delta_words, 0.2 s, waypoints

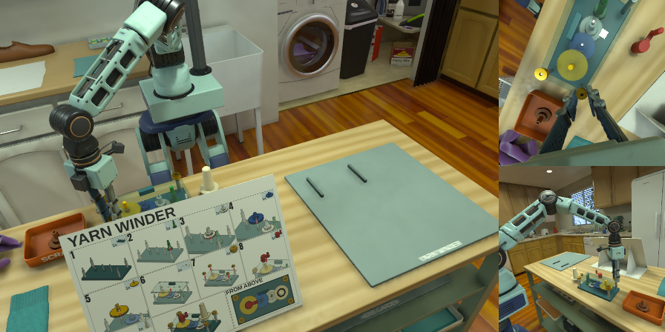R -397 653 663, 0 100 0, 93 0 -36, 23. Base. Camera 740, -4 61 79, 100 6 0

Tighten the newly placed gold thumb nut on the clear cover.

R up 2 tipaway 0 open 12 B500500500
